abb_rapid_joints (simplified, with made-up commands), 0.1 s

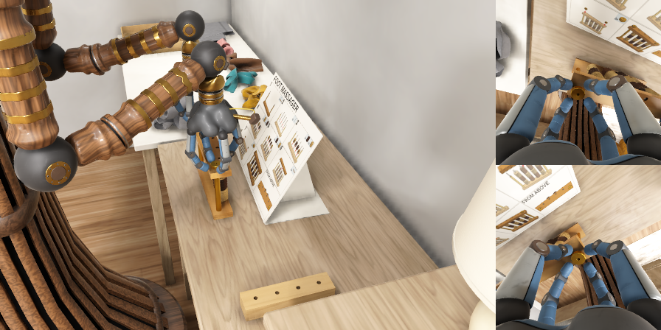R joints -39 -7 10 115 1 -108 -163, 432 -60 182, 0 0 -100, -98 -21 0, 38, tips 0 -29 179, 29 0 179, 0 29 179, -29 0 179. L joints -32 -13 21 120 5 -108 166, 433 199 182, 0 0 -100, 89 -45 0, 39, tips 0 29 179, 29 0 179, 0 -30 179, -29 0 179. Torso joints 626. Base. Camera 256 -1028 836, 22 80 -56, 96 -27 -2
T_ROB_R: MoveAbsJ [-38.8,-6.9,10.4,115.1,1.3,-108.2,-163.2], v10, fine, tool0;
T_ROB_R: g_MoveTo 38.3;
T_ROB_R: Set_thumb [0.0,-28.7,178.9];
T_ROB_R: Set_index [29.3,-0.2,178.6];
T_ROB_R: Set_middle [0.2,29.3,179.0];
T_ROB_R: Set_ring [-28.6,-0.3,178.6];
T_ROB_L: MoveAbsJ [-31.7,-12.9,20.6,119.8,4.7,-107.6,166.0], v10, fine, tool0;
T_ROB_L: g_MoveTo 38.8;
T_ROB_L: Set_thumb [0.0,28.5,179.1];
T_ROB_L: Set_index [29.1,-0.2,179.3];
T_ROB_L: Set_middle [-0.2,-29.9,179.0];
T_ROB_L: Set_ring [-29.4,0.4,178.9];
Set_torso [626.1];
Set_base [0.0,0.0,0.0];

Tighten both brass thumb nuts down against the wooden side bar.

T_ROB_R: MoveAbsJ [-38.7,-6.9,10.4,114.9,1.3,-108.0,-163.2], v10, fine, tool0;
T_ROB_R: g_MoveTo 29.7;
T_ROB_R: Set_thumb [0.0,-23.7,178.9];
T_ROB_R: Set_index [25.3,-0.2,178.6];
T_ROB_R: Set_middle [0.3,24.3,179.0];
T_ROB_R: Set_ring [-23.6,-0.3,178.7];
T_ROB_L: MoveAbsJ [-31.7,-13.0,20.6,119.7,4.7,-107.3,166.0], v10, fine, tool0;
T_ROB_L: g_MoveTo 29.7;
T_ROB_L: Set_thumb [0.0,22.5,179.1];
T_ROB_L: Set_index [23.1,-0.2,179.3];
T_ROB_L: Set_middle [-0.2,-24.9,179.0];
T_ROB_L: Set_ring [-24.4,0.4,178.9];
